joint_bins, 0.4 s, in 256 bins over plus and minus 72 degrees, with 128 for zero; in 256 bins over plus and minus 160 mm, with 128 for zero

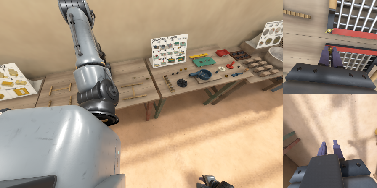R joints 59 11 -80 43 -69 -23 115, 554 -129 770, 0 0 -100, 0 -100 0, 24. L joints 25 122 -121 93 3 25 172, -99 727 943, 0 1 -100, -99 -12 0, 13. Torso joints 486. Base. Head 85 58. Camera 166 69 1605, 5 53 -85, 100 -9 0

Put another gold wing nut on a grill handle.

128 128 128 128 128 128 128 65 156 141 127 132 96 124 128 0 128 128 128 128 128 128
